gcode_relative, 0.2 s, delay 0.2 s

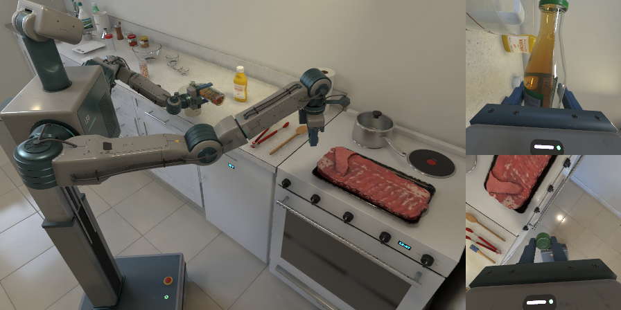R 818 -36 1227, 12 8 -99, -9 -99 -9, 30. L 471 575 1092, 82 57 0, 2 -3 100, 65. Camera 529 -861 1854, 2 77 -64, 100 -5 -3

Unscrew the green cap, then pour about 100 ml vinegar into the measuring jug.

T1 G91 G1 X0.0 Y0.0 Z0.0 A0.0 B0.0 C0.0 S0.7
T2 G91 G1 X0.3 Y0.0 Z0.4 A-0.2 B-0.1 C0.0 S55.2
